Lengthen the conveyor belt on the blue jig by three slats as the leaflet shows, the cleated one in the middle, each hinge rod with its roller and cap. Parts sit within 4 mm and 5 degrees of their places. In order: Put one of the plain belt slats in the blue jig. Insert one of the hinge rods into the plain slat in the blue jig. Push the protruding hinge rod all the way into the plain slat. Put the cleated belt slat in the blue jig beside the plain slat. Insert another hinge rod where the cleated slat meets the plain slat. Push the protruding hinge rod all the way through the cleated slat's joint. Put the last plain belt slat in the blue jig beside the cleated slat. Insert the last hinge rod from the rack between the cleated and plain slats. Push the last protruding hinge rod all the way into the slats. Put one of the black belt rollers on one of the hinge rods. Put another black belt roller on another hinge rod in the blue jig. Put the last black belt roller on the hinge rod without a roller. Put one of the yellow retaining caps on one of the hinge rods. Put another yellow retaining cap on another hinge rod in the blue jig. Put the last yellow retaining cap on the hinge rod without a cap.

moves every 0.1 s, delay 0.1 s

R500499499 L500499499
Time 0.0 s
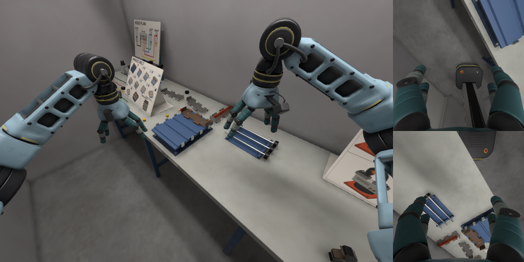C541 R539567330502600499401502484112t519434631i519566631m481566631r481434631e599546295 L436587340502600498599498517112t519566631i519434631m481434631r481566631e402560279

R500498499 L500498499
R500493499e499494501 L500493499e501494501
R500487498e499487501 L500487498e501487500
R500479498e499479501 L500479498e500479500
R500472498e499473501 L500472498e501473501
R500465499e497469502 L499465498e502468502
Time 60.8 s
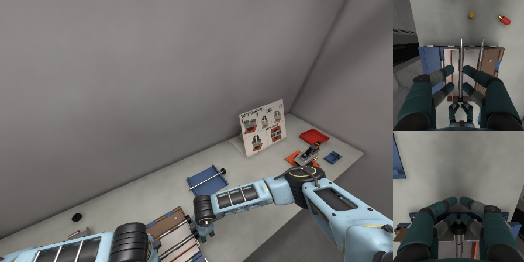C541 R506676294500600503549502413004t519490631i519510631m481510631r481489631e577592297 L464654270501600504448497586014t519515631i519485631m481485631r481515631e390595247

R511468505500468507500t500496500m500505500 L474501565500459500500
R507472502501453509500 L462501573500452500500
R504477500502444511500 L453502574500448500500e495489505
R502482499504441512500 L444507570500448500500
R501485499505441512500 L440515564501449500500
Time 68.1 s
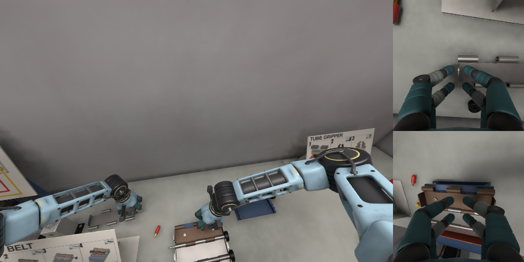C541 R509662295474596497595527515014t519485631i519515631m481516631r481485631e591576298 L422687318498600501403498476015t519516631i519485631m481485631r481515631e392584262

L501503499t500496500i500505500m500504500
Lt500496500i500505500m500504500r500495500
Lt500496500i500505500m500504500r500495500
Lt500496500i500505500m500504500r500495500
Lt500495500i500501500m500504500r500501500
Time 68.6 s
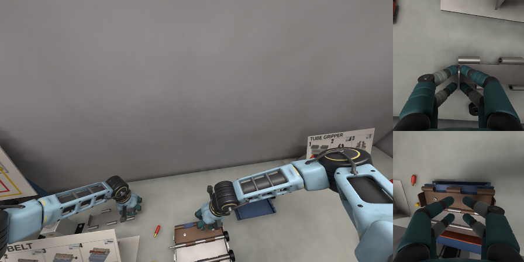C541 R509662295474596497595527515014t519485631i519515631m481516631r481485631e591576298 L422688318498600502403498476001t519509631i519492631m481491631r481509631e393584263

Lt500501500m500505500
Lt500492496i500514493m500512494r500486493
Lt500484491i500526484m500523486r500474485
Lt500478487i500533477m500530478r500467478
L500498499
L496491498501500496500i500531478
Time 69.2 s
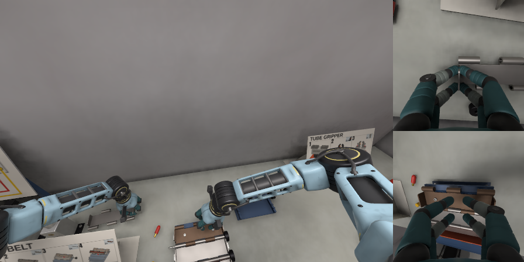C541 R509662295474596497595527515014t519485631i519515631m481516631r481485631e591576298 L422689318498600502403498476000t519507630i519495631m481494630r481507630e393584263

L492482497502500490500
L485467496505500480500
L480453494507500471500
L478439495509500462500
L483431499511500457500
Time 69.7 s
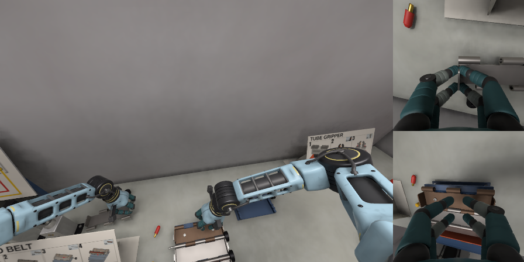C541 R509662295474596496595527515014t519485631i519515631m481516631r481485631e591576298 L418677316523597507406524476000t519507630i519495631m481494630r481507630e382578252

L505436508511500459500
L531448517511500465500
L556465523508500476500
L571480525505500485500
L577490526
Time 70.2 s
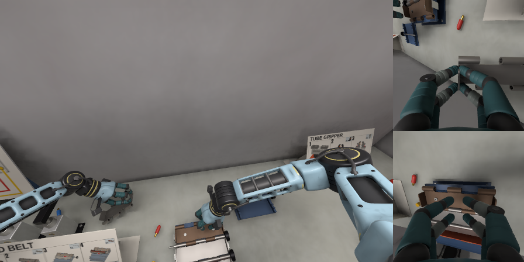C541 R509662296474596497595527515014t519485631i519515631m481516631r481485631e591576298 L430658323561578517425563481000t519507630i519494631m481494630r481507630e380578246

L578495527
L579496525501502499500
L581497520500505500500
L582497511500513500500
L581498500500522501500
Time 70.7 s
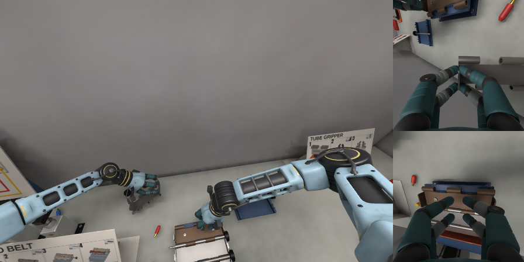C541 R509662295474596497595526515014t519485631i519515631m481516631r481485631e591576298 L460658331564576514426565485000t519507630i519494631m481494630r481507630e391583261

L574497488501531501500
L564497478501537501500
L551497471501541501500
L540497467501543500500
L528497464500544500500
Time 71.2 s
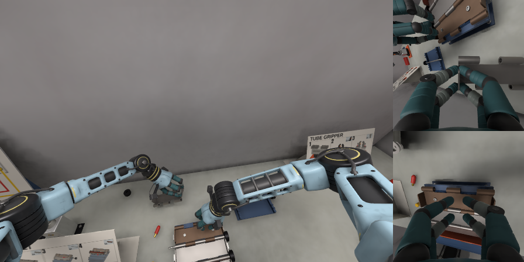C541 R509662295474596497595527515014t519485631i519515631m481516631r481485631e591576298 L485657323562577484426564521000t519507630i519494631m481494630r481507630e406586274

L518497463500545500500
L506497462500545500500
L495497462500545500500
L483497462500545500500
L474498463500545500500
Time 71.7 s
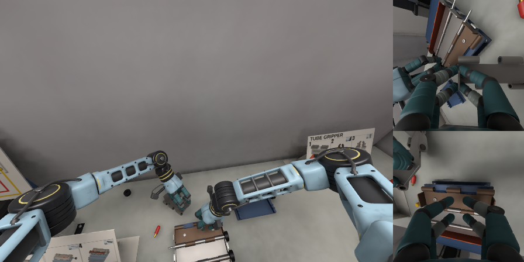C541 R509662295474596497595527515014t519485631i519515631m481516631r481485631e591576298 L487657307543577452450564558000t519507630i519494631m481494630r481507630e416586279

L467498466500545500500
L462498470500545500500
L457498475500545500500
L455498480500545500500
L453499485500545501500
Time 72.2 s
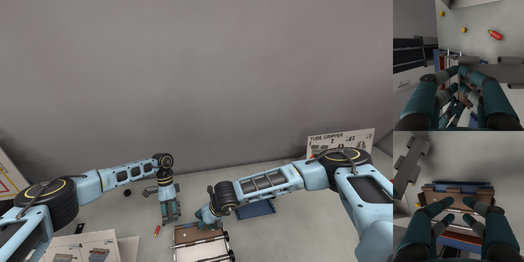C541 R509662295474596496595527515014t519485631i519515631m481516631r481485631e591576298 L473656295510577437491564576000t519507630i519494631m481494630r481507630e417583281

R499500501 L453500490500544501500e501487506
R494499510 L450502496501545500500
R485499521 L447504500502545499500
R466500533501499499500 L444507504505545496500
R447501540 L441511507507545494500
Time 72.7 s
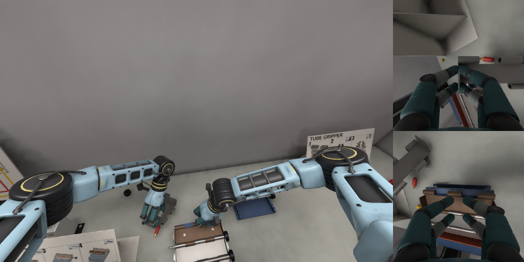C541 R505662301474596496595526516014t519485631i519515631m481516631r481485631e587576300 L452658293474578444536562570000t519507630i519494631m481494630r481507630e414578282

R432504543 L439516512509545491500
R424507541 L437521516511545487500
R422515533 L438527521511543483500
R425523525 L440531525512541480500
R435530517 L447531526511537480500
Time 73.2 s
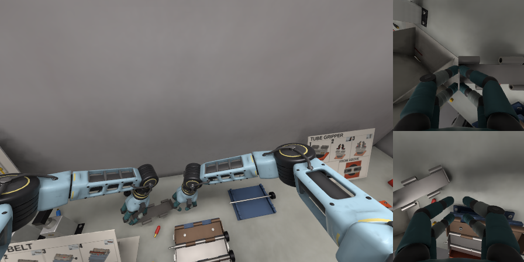C541 R479667315475597496595525517014t519485631i519515631m481516631r481485631e560582305 L429667300465590474579544543000t519507630i519494631m481494630r481507630e401573275

R449532512 L456528524510532482500
R467529506 L467521518508525486500
R482523502 L478514512507518490500
R493515499 L487508507
R499509498 L493504504503505497500
